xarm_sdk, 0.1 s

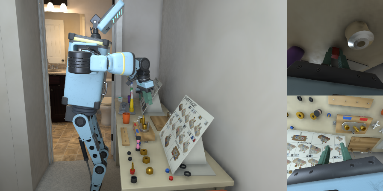R 345 -424 1046, 24 9 -97, -34 94 0, 33. L 409 521 816, 5 -34 -94, 99 14 0, 20. Base. Camera 194 -1463 1317, 11 97 -22, 99 -11 4
right.set_servo_cartesian([344.5, -423.7, 1046.0, 179.9, 15.1, -159.9])
right.set_gripper_position(256)
left.set_servo_cartesian([409.0, 521.3, 816.4, -180.0, 20.2, 97.8])
left.set_gripper_position(156)
base.move(0.0, 0.0, 0.0)

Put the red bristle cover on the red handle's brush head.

right.set_servo_cartesian([344.5, -423.6, 1045.9, 179.9, 15.2, -159.8])
left.set_servo_cartesian([409.1, 520.7, 822.4, -180.0, 20.2, 97.8])
left.set_gripper_position(0)
base.move(-0.1, 0.0, 0.0)
